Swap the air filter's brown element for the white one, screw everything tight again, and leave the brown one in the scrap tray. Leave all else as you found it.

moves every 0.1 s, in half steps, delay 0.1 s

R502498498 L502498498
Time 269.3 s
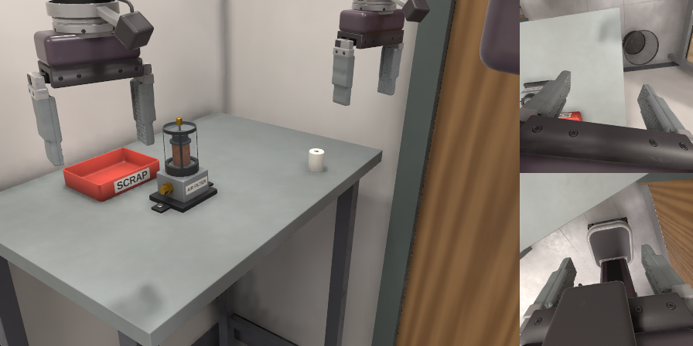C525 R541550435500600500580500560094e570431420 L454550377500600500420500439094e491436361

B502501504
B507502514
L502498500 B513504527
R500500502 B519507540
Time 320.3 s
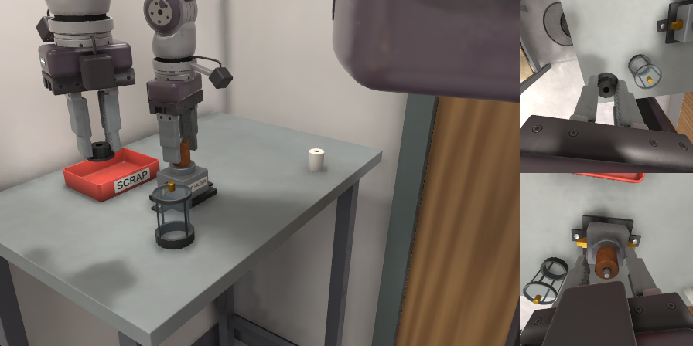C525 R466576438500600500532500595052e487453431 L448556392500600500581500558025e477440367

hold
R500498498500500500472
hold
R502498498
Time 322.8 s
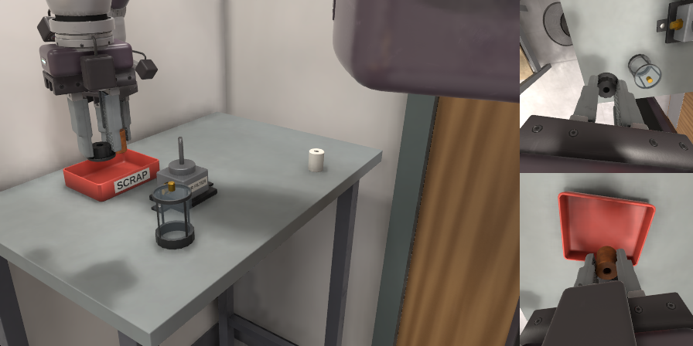C525 R435576452500600500532500595029e483471436 L448556392500600500581500558025e477440367

hold
R494508519
R486518536
R487536534
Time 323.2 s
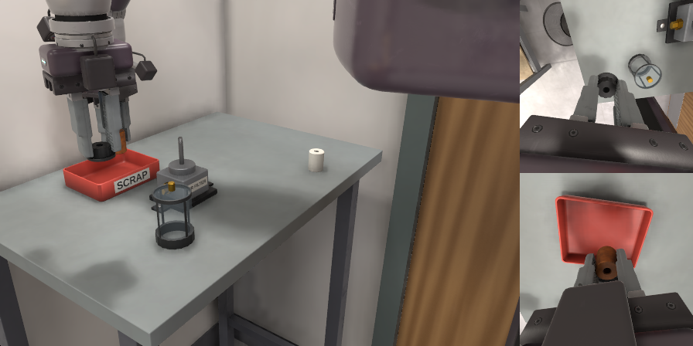C525 R434578454501600500532500595029e483472437 L448556392500600500581500558025e477440367

R491550521
R498552508
R500544500
R500532498
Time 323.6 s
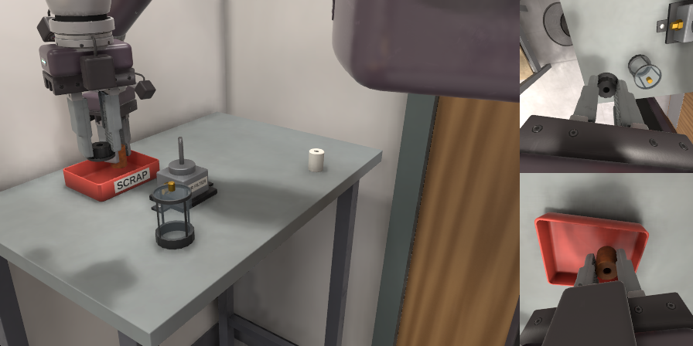C525 R432588458501600500532500595029e485488439 L448556392500600500581500558025e477440367

R503520497
R502510498
hold
R505504497
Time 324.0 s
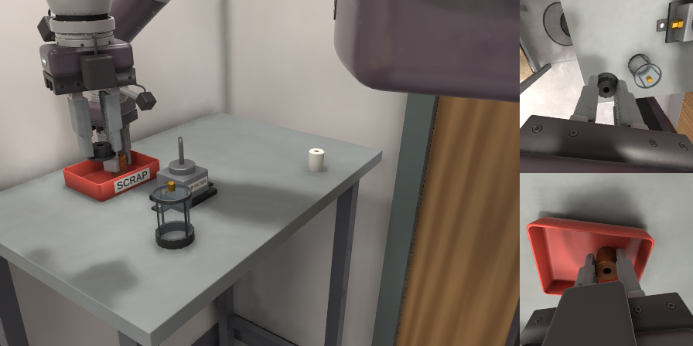C525 R432591458500600500532500595029e487496438 L449556392500600500581500558025e477440367

hold
hold
R502498498
hold
hold
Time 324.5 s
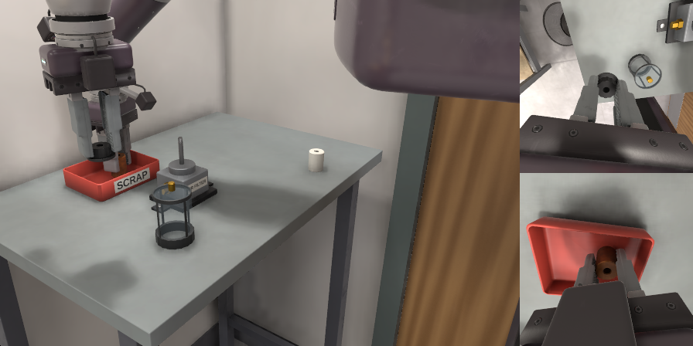C525 R432591458500600500532500595029e487496438 L448556392500600500581500558025e477440367

hold
hold
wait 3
R502496498500500500523
hold
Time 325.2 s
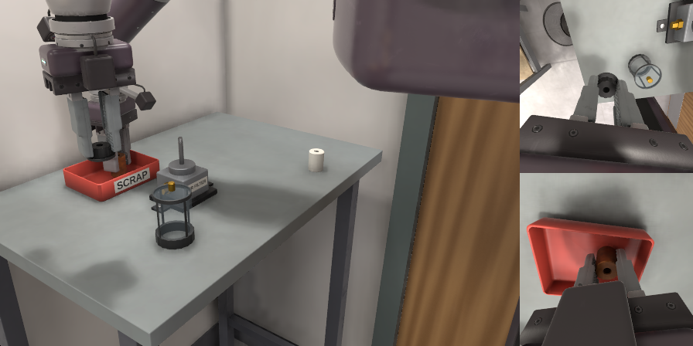C525 R432591459500600500532500595029e487496438 L448556392500600500581500558025e477440367

hold
R505484497
R507462495
R505428497
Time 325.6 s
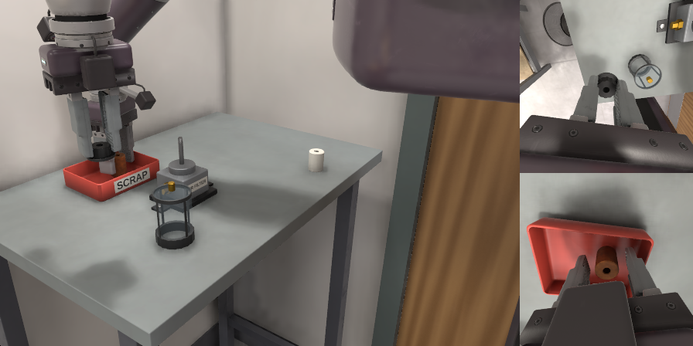C525 R432590459500600500532500595052e486494438 L448556392500600500581500558025e477440367

R505400497
R509388498
R515394499
R540422503
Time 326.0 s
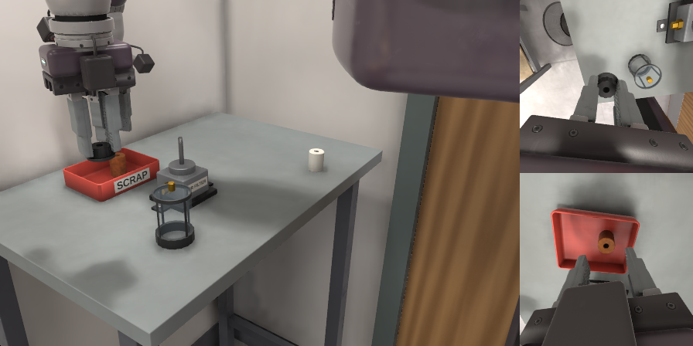C525 R433572458499600500532500595052e484471439 L448556392500600500581500558025e477440367

R574454508
R604478510
R624490514
R630496514
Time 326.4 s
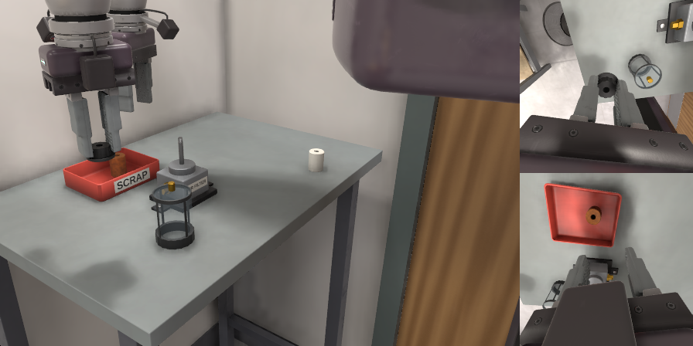C525 R446561460499600500532500595052e489451441 L448556392500600500581500558025e477440367

R632498514
R630498514
R630498514
R630498514
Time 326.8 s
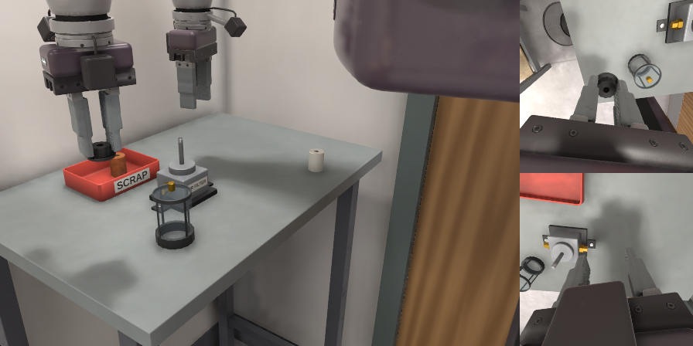C525 R473561463499600500532500595052e499440447 L449556392500600500581500558025e477440367

R632498512
R630500512
R628500513
R622498512
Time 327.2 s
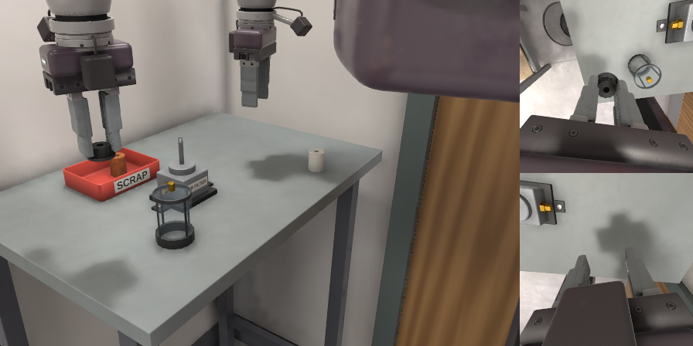C525 R501561466499600500532500595052e512435456 L448556392500600500581500558025e477440367

R610498510
R586512508
R560534507
R534554503
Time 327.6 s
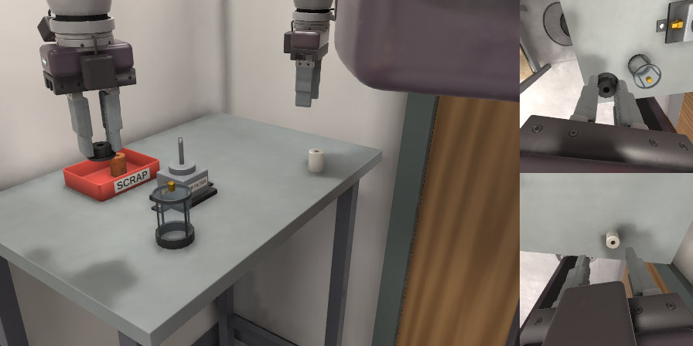C525 R524562469499600499532501595052e527435465 L449556392500600500581500558025e477440367

R515570499
R502568498
R500554498
R503532497
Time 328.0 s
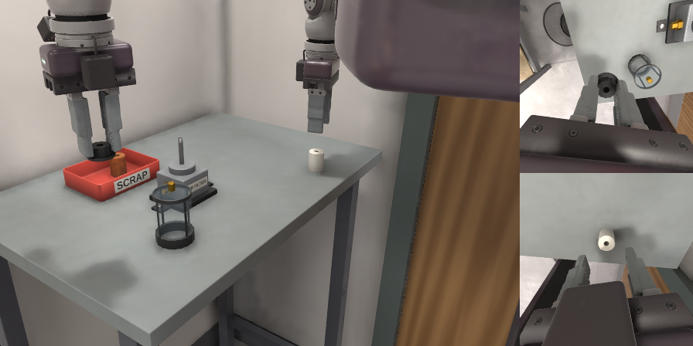C525 R528576469500600499532501595052e528449471 L448556392500600500581500558025e477440367

hold
hold
R500498498
hold
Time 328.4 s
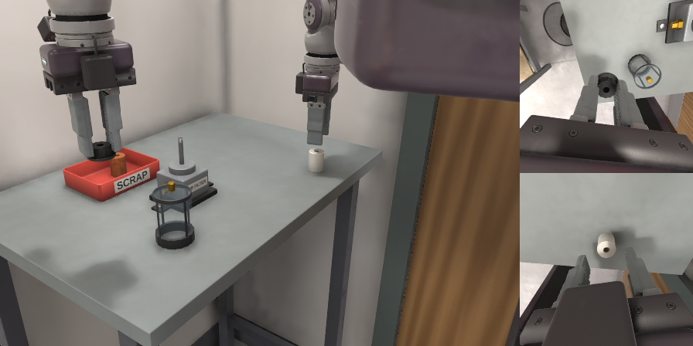C525 R528580469500600500532500595052e527453472 L449556392500600500581500558025e477440367

R500516500
R500542500
R500554498
R500552498
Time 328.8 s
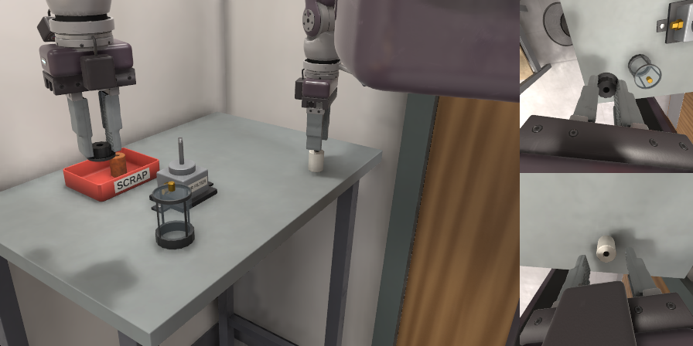C525 R528585469500600500532500595052e527458472 L448556392500600500581500558025e477440367

R500534498
R501514496
hold
hold
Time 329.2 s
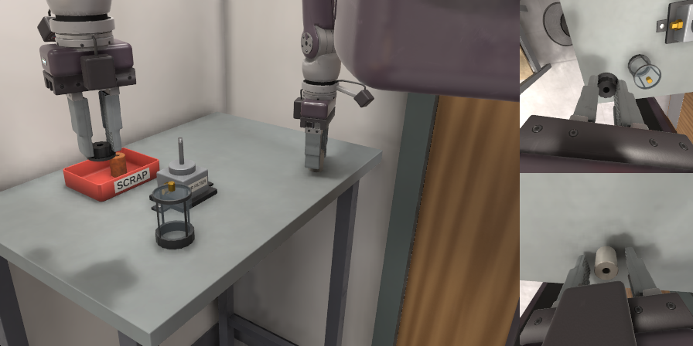C525 R528593469500600499532500595052e526466473 L448556392500600500581500558025e477440367

R500496498502500500472
hold
hold
hold
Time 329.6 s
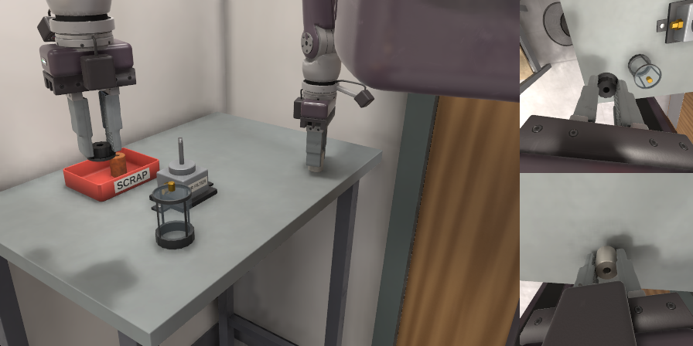C525 R528592469500600500532500595029e526466473 L448556392500600500581500558025e477440367

hold
R502480498
R502454498
R493424494
R483402486
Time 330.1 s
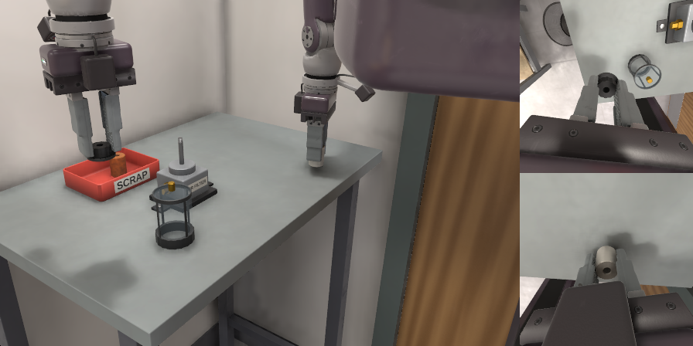C525 R528588470500600501532500595029e526461473 L448556392500600500581500558025e477440367

R455406472
R421428456
R397446445
R386456439e424460418 Le500500498
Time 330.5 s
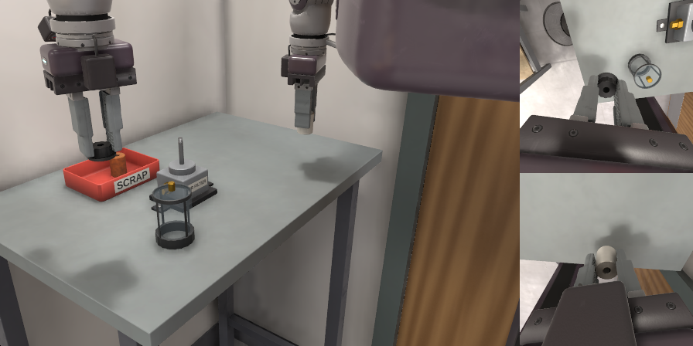C525 R518570464500600501532499595029e519443462 L449556392500600500581500558025e477440367

R384460438
R386462441e450472418
R384466442e463482416
R382472442e463494425
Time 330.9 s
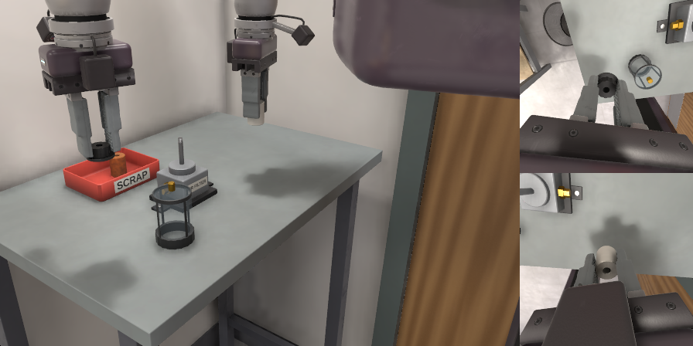C525 R494562451500600500532500595029e504435445 L448556392500600500581500558025e477440367

R395486438
R405496447
R430512462
R462528477
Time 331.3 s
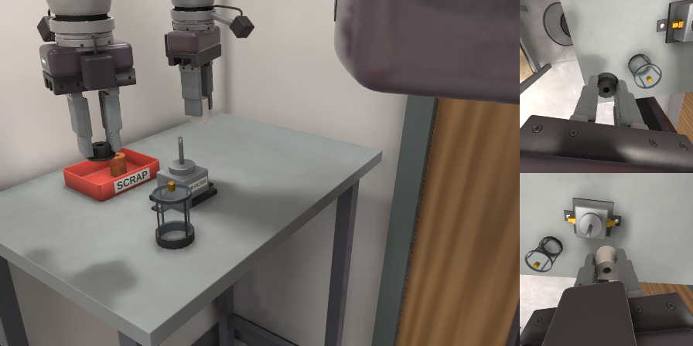C525 R471558440501600501532499595029e496436432 L448556392500600500581500558025e477440367

R484526488
R497512495
hold
hold
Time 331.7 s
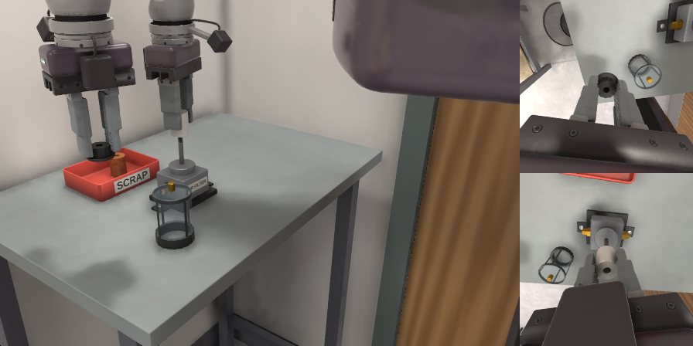C525 R466563438500600500532500595029e492441430 L448556392500600500581500558025e477440367

hold
R500500500500506500500
R498504500500514500500
R498508500500520500500
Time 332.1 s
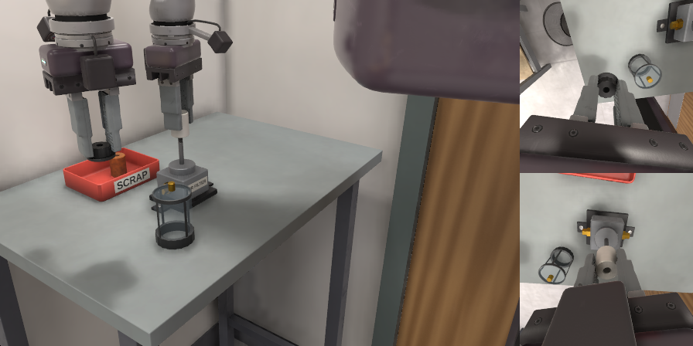C525 R466563438500600500534500594029e492441430 L448556392500600500581500558025e477440367

R500508500500520502500
R502508498500520502500
R500512498500522500500
R500510500500516500500
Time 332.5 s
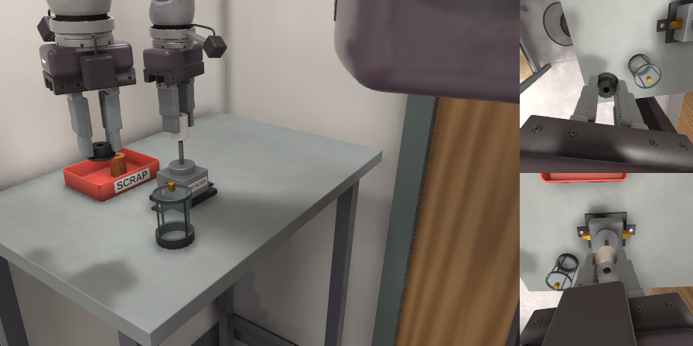C525 R466565438500600500547500588029e492443430 L449556392500600500581500558025e477440367

hold
hold
R500500498
R500514498
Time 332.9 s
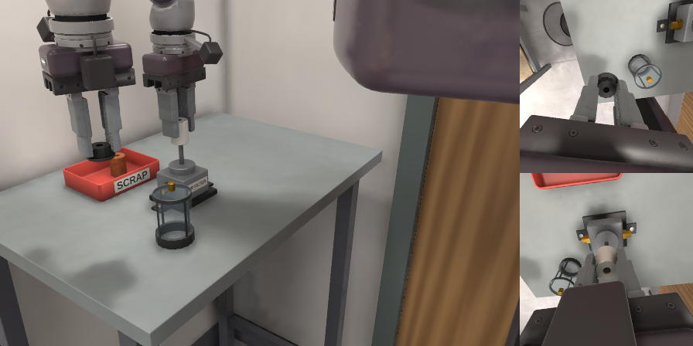C525 R465566438500600500553500585029e491444431 L448556392500600500581500558025e477440367

R500532498
R500544500
R500538500
R500528500
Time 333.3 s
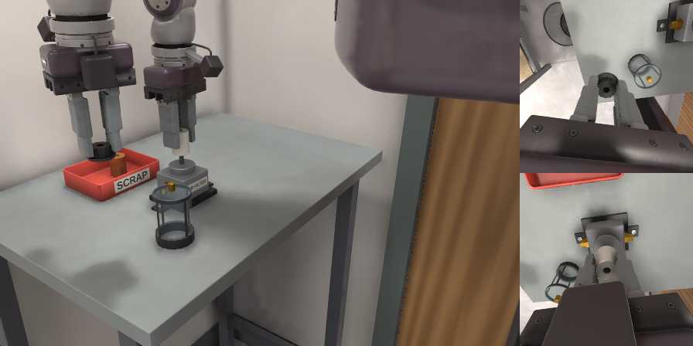C525 R466572438500600500553500585029e489450431 L448556392500600500581500558025e477440367

R500518500
R500510500
hold
hold
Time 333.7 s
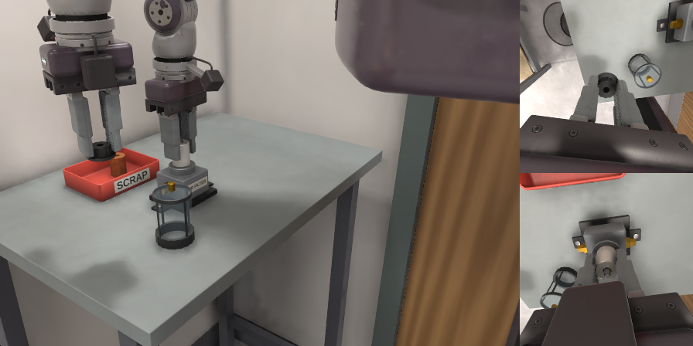C525 R465576438500600500553500585029e488453431 L449556392500600500581500558025e477440367

R500500500
hold
hold
hold
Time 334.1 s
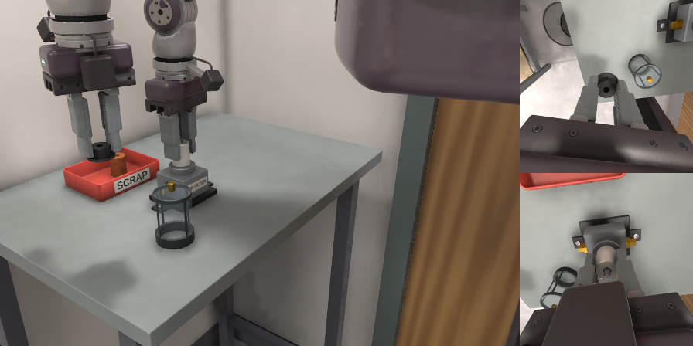C525 R465576438500600500553500585029e488453431 L448556392500600500581500558025e477440367

R502498498
hold
hold
hold
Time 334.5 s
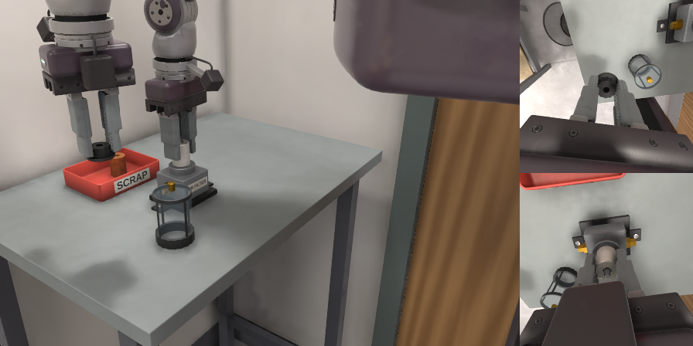C525 R465576438500600500553500585029e489453431 L448556392500600500581500558025e477440367

R502498498500500500540
R502498498500500500540
R502498498500500500540
R500498498500500500515
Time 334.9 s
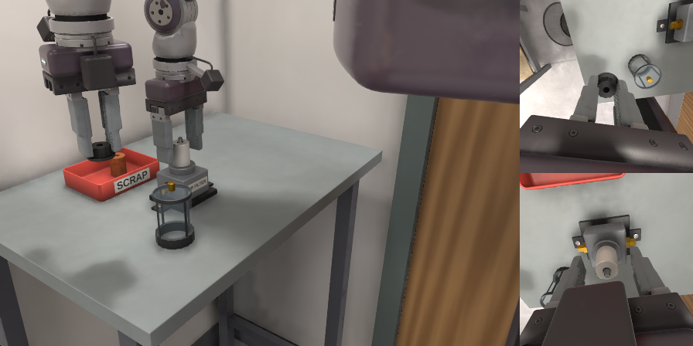C525 R466576438500600500553500585074e489453431 L448556392500600500581500558025e477440367

hold
hold
hold
R502486500
R502466500
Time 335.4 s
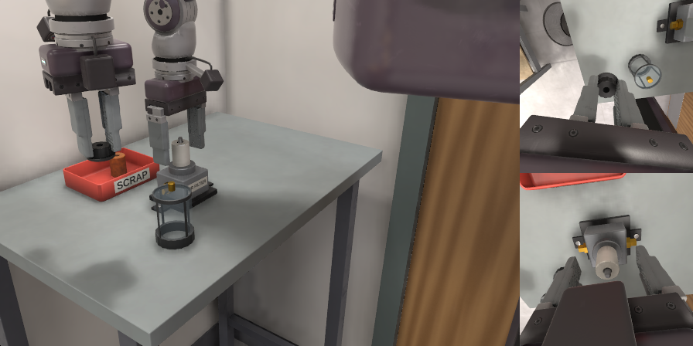C525 R465576438500600500553500585079e488453431 L448556392500600500581500558025e477440367

R506442501
R511424504
R531430519 L508498512500504500500
R557452537 L516500532500510500500
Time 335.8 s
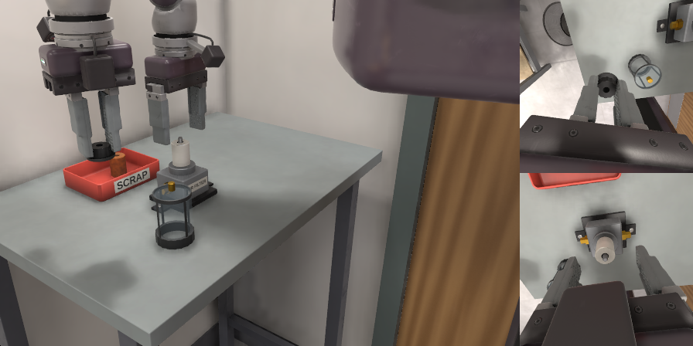C525 R466565438499600500553501585079e492443431 L448556392500600500581500558025e477440367

R581474552 L524502560500518500500
R596484566 L533502585502522500500
R602490569500502498500 L538504598502524500500
R602490567 L541504605502524500500
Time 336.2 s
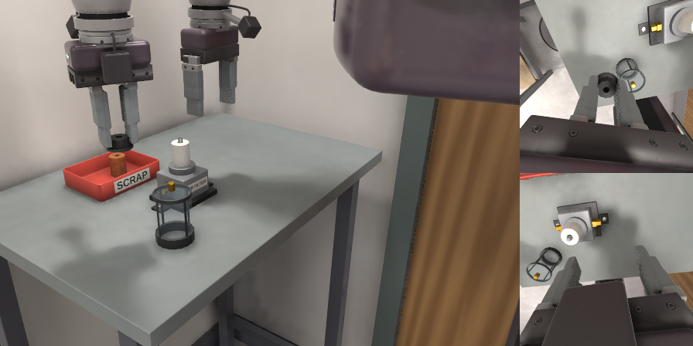C525 R482558449499600500553501585079e501434440 L453557404500600499587500549025e481443374

R601490565 L543504605502524500500
R597490562 L542504601502522500500
R588490556 L534508587502518500500
R574492547 L528516569502514500500
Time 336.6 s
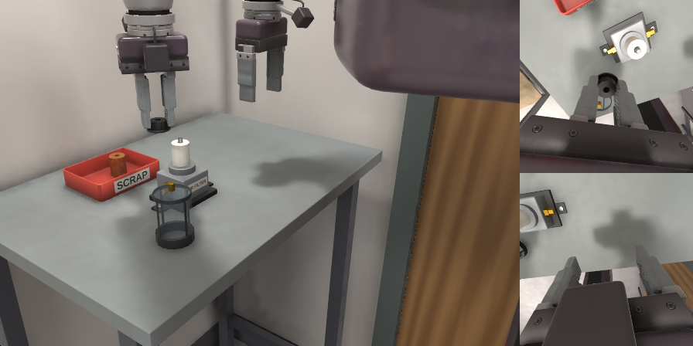C525 R502556463499600500554501584079e514431453 L462558426500600499594500533025e488451385

R558494535 L519524547502510498500
R544494526 L509530524
R527496516 L505524507504502501500
L502512498
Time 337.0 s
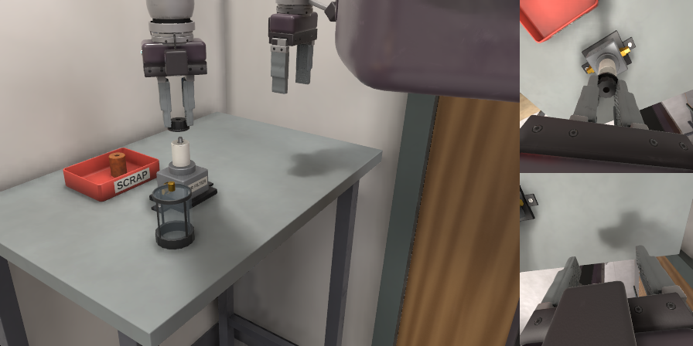C525 R515555472500600500554501584079e524429460 L466563437500600499597500526025e491462390

R504498499
hold
R502498498
L501500496500508500500
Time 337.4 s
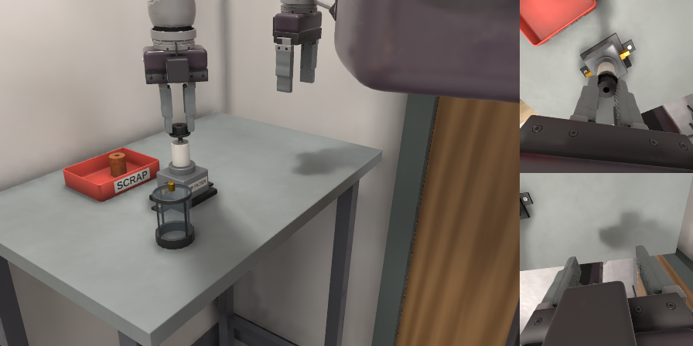C525 R517555473500600500554500584079e525429460 L466565438500600500597500525025e492463390

L501504496500520500500
L503506497500526500500
L503506497500528500500
L500506498500530500500
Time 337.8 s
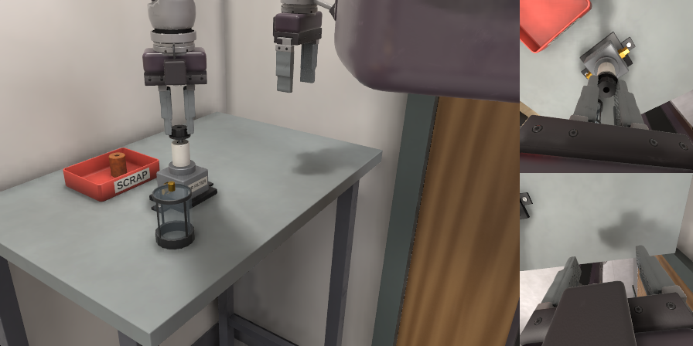C525 R517555473500600500554500584079e525429460 L466566437500600500599500513025e492463391

L500506498500530500500
L500506498500528500500
L503506497500528500500
L501506496500522500500
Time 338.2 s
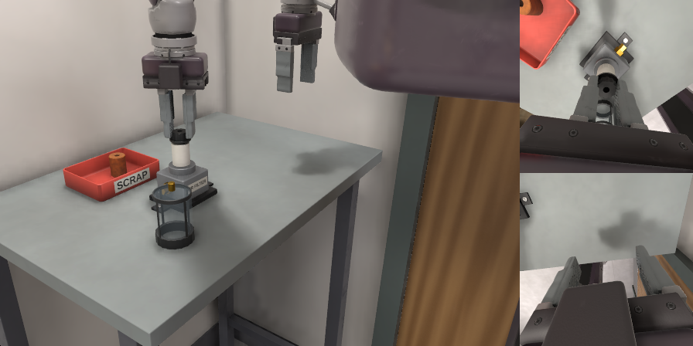C525 R517555473500600500554500584079e525429460 L466567437500600500600500492025e492465391

hold
hold
L501506496500508500500
L501502496500550500500
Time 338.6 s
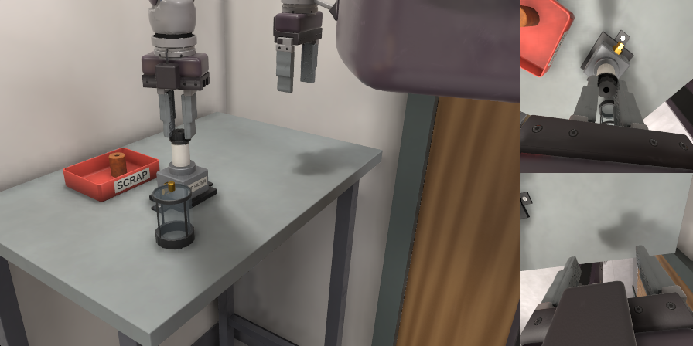C525 R517555473500600500554500584079e525429461 L466567437500600500598500482025e491465391

L500500498500594500500
L500500498500616498500
L502500498500620498500
L501500496500622498500
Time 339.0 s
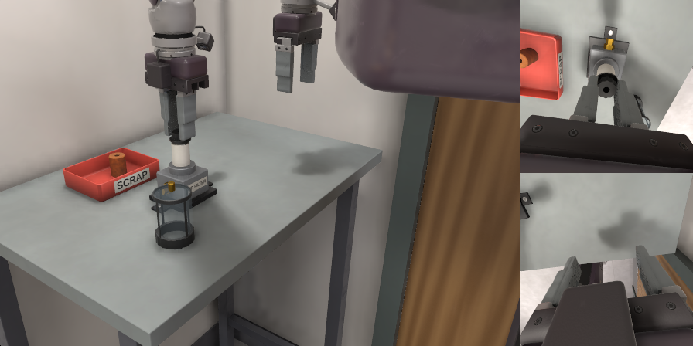C525 R517555473500600500554500584079e525429460 L466567437500600500573500432025e492465391

L501500496500622498500
L501500496500622500500
L501500496500620500500
L501500496500620500500
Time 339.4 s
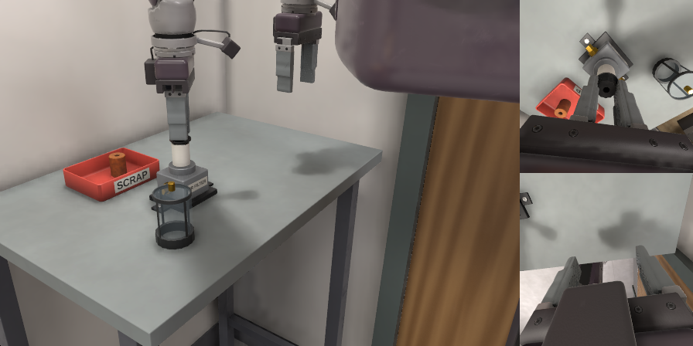C525 R517555473500600500554500584079e525429460 L466567438500600500492500400025e492465391

L501500496500620500500
L501500496500622500500
L501500496500620500500
L501500496500618500500
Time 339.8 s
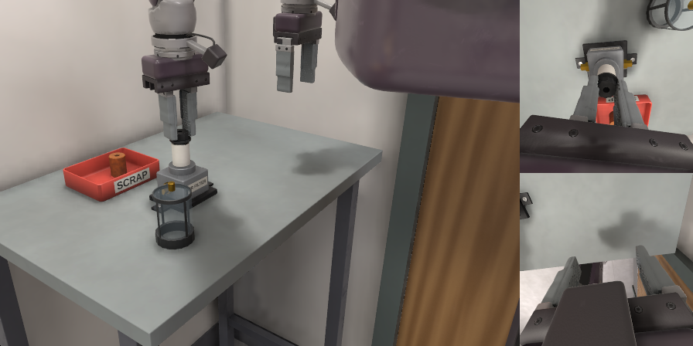C525 R517555473500600500554500584079e525429460 L466568438500600500417500444025e492465391

L501500496500620500500
L501500496500620500500
L501500496500620500500
L501500496500622500500
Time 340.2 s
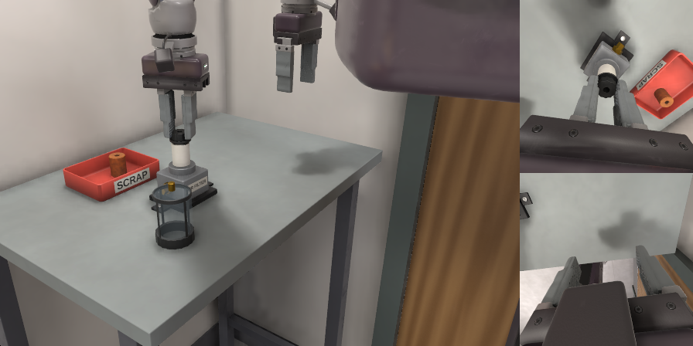C525 R517555473500600500554500584079e525429460 L466568438500600500404500529025e492465391

L501500496498620500500
L501500496498620500500
L501500496500620498500
L501500496500622498500
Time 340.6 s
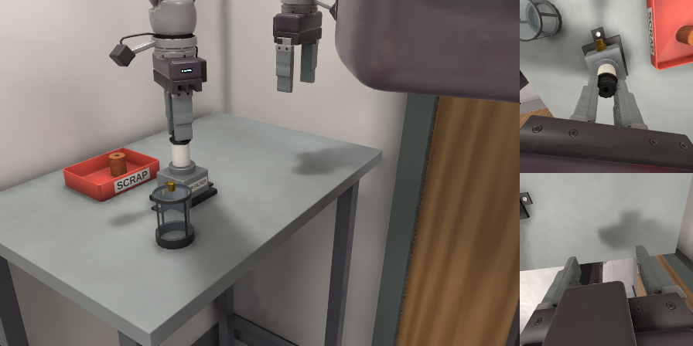C525 R517555473500600500554500584079e525429460 L466568438500600500463500593025e492465391

L500500498500622500500
L500500498500620500500
L500500498500612500500
L500500498500568500500
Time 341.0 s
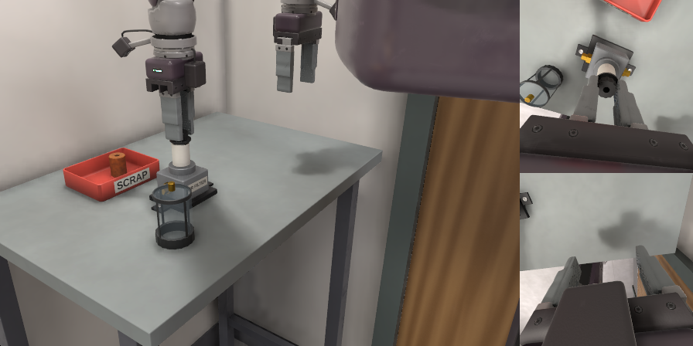C525 R517555473500600500554500584079e525429460 L466568438500600500550500587025e491465391

L500500498500526500500
L500500498500504500500
hold
L500500498500500500512
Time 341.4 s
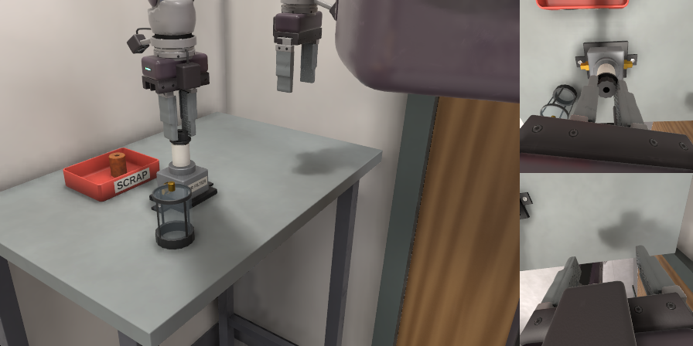C525 R517555473500600500554500584079e525429460 L466568437500600500574500567025e491466391

hold
hold
hold
L503496497500492502500
